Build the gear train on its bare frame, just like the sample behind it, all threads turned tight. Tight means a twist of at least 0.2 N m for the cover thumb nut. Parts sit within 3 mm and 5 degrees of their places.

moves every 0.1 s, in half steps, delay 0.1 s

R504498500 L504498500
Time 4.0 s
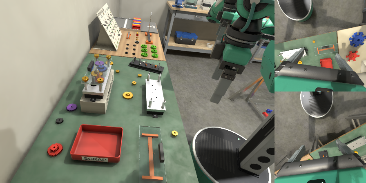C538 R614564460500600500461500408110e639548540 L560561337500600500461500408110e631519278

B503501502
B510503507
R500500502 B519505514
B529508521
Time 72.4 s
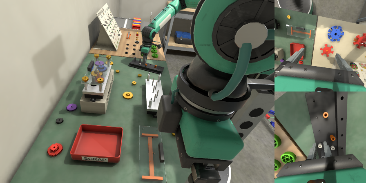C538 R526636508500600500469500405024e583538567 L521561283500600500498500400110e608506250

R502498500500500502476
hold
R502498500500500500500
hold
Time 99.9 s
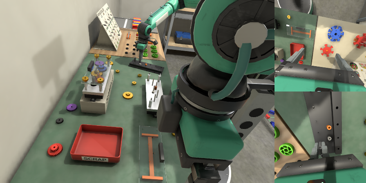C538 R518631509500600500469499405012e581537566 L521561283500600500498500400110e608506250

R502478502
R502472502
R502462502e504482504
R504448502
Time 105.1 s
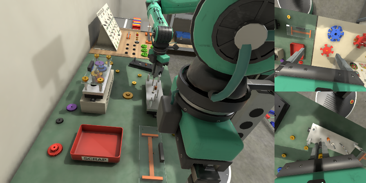C538 R534612429500600500555500417012e531545522 L521561283500600500498500400110e608506250

R502516502
R502524504
R502530504
R504534506
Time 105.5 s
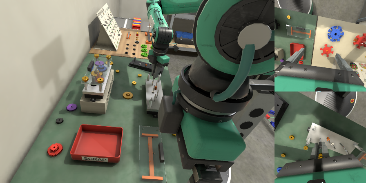C538 R534613429499600499555500417013e532546522 L521561283500600500498500400110e608506250

R502522502
R502522502
R500524500
R498520500
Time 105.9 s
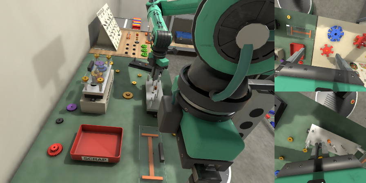C538 R535617429501600500555500417012e532548521 L521561283500600500498500400110e608506250

hold
hold
hold
R500504502498500502514
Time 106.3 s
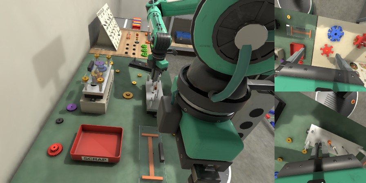C538 R535619429501600500555500417012e532549521 L521561283500600500498500400110e608506250

R498504502498500502510
hold
hold
hold
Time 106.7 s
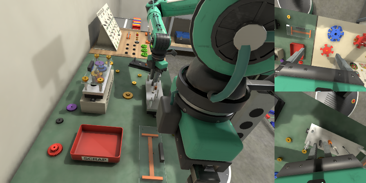C538 R534620429500600500555500417022e533549521 L521561283500600500498500400110e608506250

hold
R502482502
R502464500
R502446502e490468500
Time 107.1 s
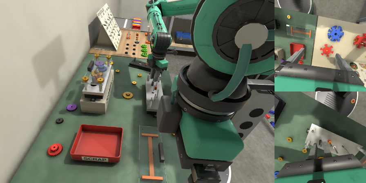C538 R534618429500600499555500417022e532549521 L521561283500600500498500400110e608506250

R500438504500500500505e492462504 Le498494500
R482444513500504500500e498464512
R463456521500508500500
R439478532500512500500
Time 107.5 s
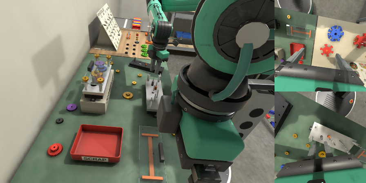C538 R532606431500600499554500416027e531542523 L521561283500600500498500400110e608505250

R421492538500514500500
R417500540500516500500
R417500540500516500504
R417502540500516500500e506490512
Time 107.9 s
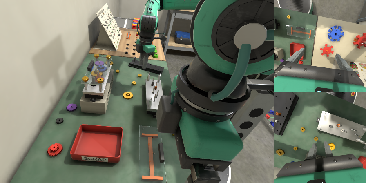C538 R515604438500600500544499410028e534538528 L521561283500600500498500400110e608505250

R415506542500516502500e504490508
R417504542500516502500
R417502542500516502504
R419502540500516502500
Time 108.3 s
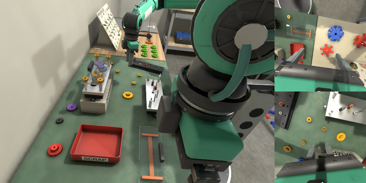C538 R497605446500600499533499406035e535537530 L521561283500600500498500400110e608505250

R423502538500516502503
R421502538500516500500
R417502540500516500500e485496480
R415502540502516502500e481494475
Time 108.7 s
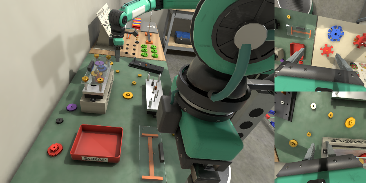C538 R479606454501600499522499402038e534537529 L521561283500600500498500400110e608505250

R415502540502516502504e481498471
R415502536500516502500e479504465
R417502536500516502500e477504461
R423500536500514502500e477502459
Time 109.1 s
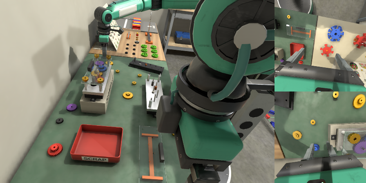C538 R460607462500600500510500401042e531536523 L521561283500600500498500400110e608505250

R431498534500512502504
R443498530500510502500
R457500523500508502500
R468500517500506502500
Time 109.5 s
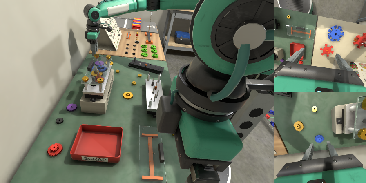C538 R446607469500600500502500400046e526537515 L521561283500600500498500400110e608505250

R478500513500506502500
hold
R498498504
R502498502
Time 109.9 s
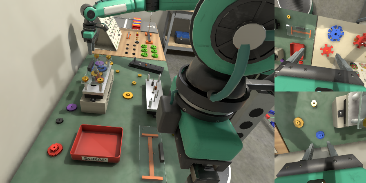C538 R442607471500600500498500400046e525537512 L521561283500600500498500400110e608505250

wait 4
L504502498500498500500
L502510496502496502500
L498520494506492502500e498532496
L492528492506490504500e498550494
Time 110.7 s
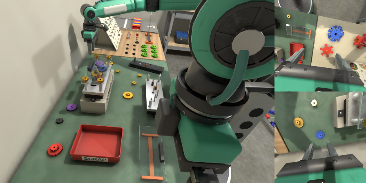C538 R442607471499600500498500400046e525537512 L520562282500600501499501400110e609506250

L488538492508488504500e492562494
L482546499510488504500e486572496
L474554507510488504500e478586501
L466562515510488502500e468598503
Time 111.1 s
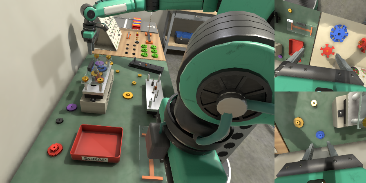C538 R442607470499600500498500400046e525537512 L517570281497600507508508401110e608516249

L459566525512488502500e458598511
L447568542512490504500e444598518
L440570556510492502500e435590526
L432566572506496502500e419586534
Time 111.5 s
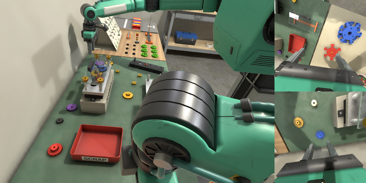C538 R442607470499600500498500400046e525537512 L507585285495599516516516403110e600535251

L426558586504500502500e409572541
L421550598502502504500e401562547
L419536606498504506500e396546555
L419524612496506506500e394532561
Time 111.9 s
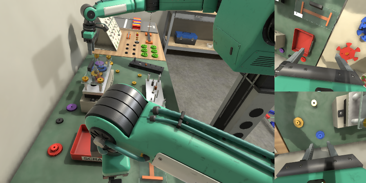C538 R442607470500600500498500400046e525538512 L491598303494598520517520404110e582550259

L421514614494508506500e392518565
L427504612490510508500e396506567
L433494606488510510500e404494569
L439486600486510512500e412486567
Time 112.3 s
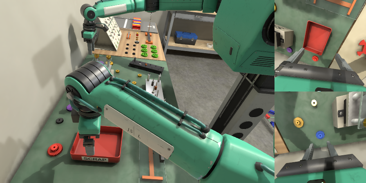C538 R442607470500600500498500400046e525537512 L474602326492598516510516402110e560554271

L445480590486510512500e422480564
L454478577486508510500e432476558
L462476565488508510500e443474552
L469480551490506510500e457480543
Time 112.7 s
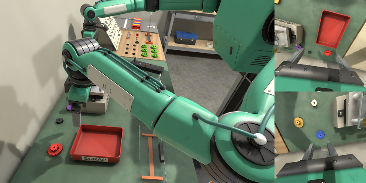C538 R442607471499600500498500400046e525537512 L461599345485599506503507400110e543550284

L479482537492504508500e467482533
L487488522494502506500e477488523
L494492512
hold
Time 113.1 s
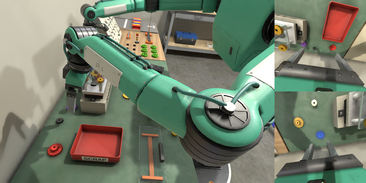C538 R442608471500600500498500400046e525537512 L456596354480598501499500400110e536546290

hold
hold
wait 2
L504496500
hold
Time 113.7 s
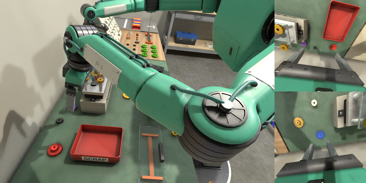C538 R442607471500600500498500400046e525537512 L455595354479598501499500400110e536546291

hold
hold
L494510504500502500492
L482524509500502500478
L470540511
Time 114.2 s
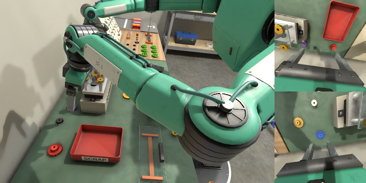C538 R442607471499600500498500400046e525537512 L455596354479598501498500400102e536546291

L460548513500500500481
L450556515
L445560520498500502481
L443564522
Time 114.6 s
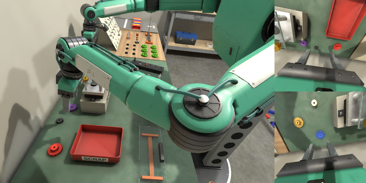C538 R442607471499600500498500400046e525537512 L446606357480598501498501400069e532550299

L447564520500500502497
L458564513
L472564509e486518560
L482556505e489514550
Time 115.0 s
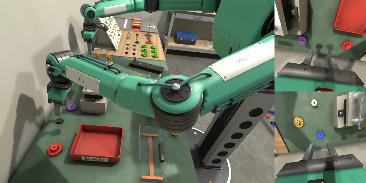C538 R442607471499600500498500400046e525537512 L436619360480598501498500400047e527555313

L490546502
L494536500
L494522500500500500503
L498510498
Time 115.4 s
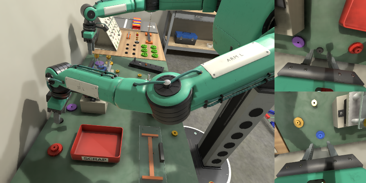C538 R442607471499600500498500400046e525537512 L432631361479598501498500400047e526558320

L502502500500500502496
hold
hold
hold
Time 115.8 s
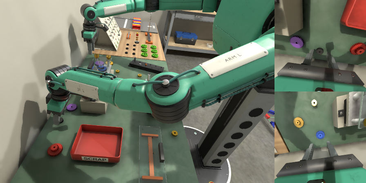C538 R442607471499600500498500400046e525537512 L431633361479598501498500400046e525559321

hold
L502500502500494500500
L500504502500488500497
L498510502500486498507
L498514502498486500500
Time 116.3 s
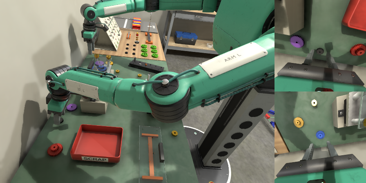C538 R442607471499600500498500400046e525537512 L431634361479598500502500400043e525559322

L500514502498490500500
L500510500500496500500
L500506498
L502504500500500500503
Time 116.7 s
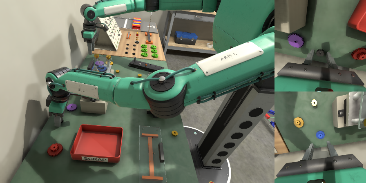C538 R442607471500600500498500400046e525537512 L430637362480598497509499400043e525560326

hold
L502500502500500500496
hold
hold
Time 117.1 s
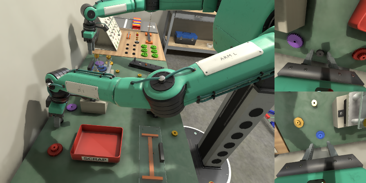C538 R442607471499600500498500400046e525537512 L430637362480598498509500400044e524560327

hold
hold
L502500500500500502460
L502500500500500502460
L504500498500500500490
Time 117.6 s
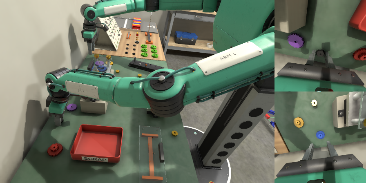C538 R442607471499600500498500400046e525537512 L429637362480598498509500400028e524560327

L504500498500500500490
L504500498500500500490
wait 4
L504496498
L504494498
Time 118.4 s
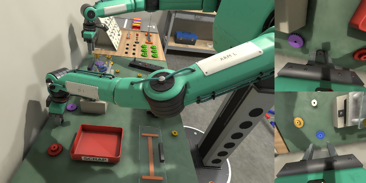C538 R442607471499600500498500400046e525537512 L430637362480598498509500400028e525560327

L502488498
L502484500
L504482500
L506480500
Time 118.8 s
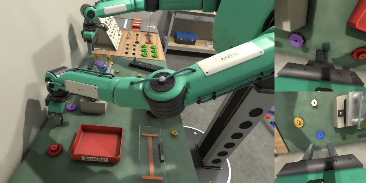C538 R442607471500600500498500400046e525537512 L430635362480598498509500400028e525560326

L508472498
L510464496
L514448494
L518436493e497474468
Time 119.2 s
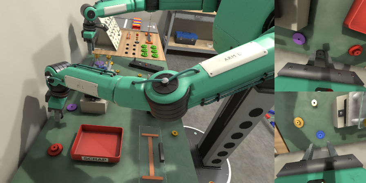C538 R442607471500600500498500400046e525537512 L431629361480598498509500400028e525558322

L526426493
L538428493500498498500
L558444496500494498500
L578466498500492500500
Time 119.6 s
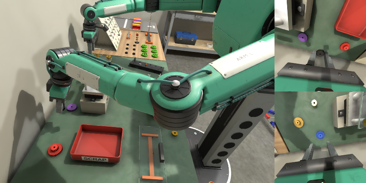C538 R442607471500600500498500400046e525537512 L437615360480598498510500401028e526553312

L592480499500490500500
L598486499500490498500e532502445
L598488499500490498500
L596488501500490498500
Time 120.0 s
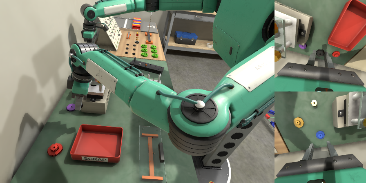C538 R442607471500600500498500400046e525537512 L453611360479598496516500401028e533553298

L594486505500490498500
L596484505500490498500
L596484507500490498500e525500469
L594486511500490498500e521500475
